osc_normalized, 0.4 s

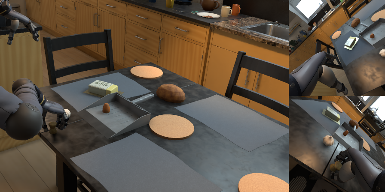R 472 -122 27, 0 0 -100, 100 4 0, 35, tips 15 21 125, 21 70 126, 4 71 125, -13 71 122, -28 72 109. L 515 210 278, 0 0 -100, -100 0 0, 96, tips 15 12 123, 21 -106 124, 4 -106 125, -13 -107 122, -28 -104 102. Camera 2 -1148 711, 61 66 -44, 76 -65 7

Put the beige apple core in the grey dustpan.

[0.000, 0.000, 0.000, 0.000, 0.000, 0.000, 0.78, 0.000, 0.053, 0.001, 0.000, -0.027, -0.005, 0.000, -0.038, 0.001, 0.000, -0.034, -0.002, -0.001, -0.039, 0.001, 0.000, 0.000, 0.000, 0.000, 0.000, 0.000, -1.00, 0.000, 0.000, 0.000, 0.000, 0.000, 0.000, 0.000, 0.000, 0.000, 0.000, 0.000, 0.000, 0.000, 0.000, 0.000]
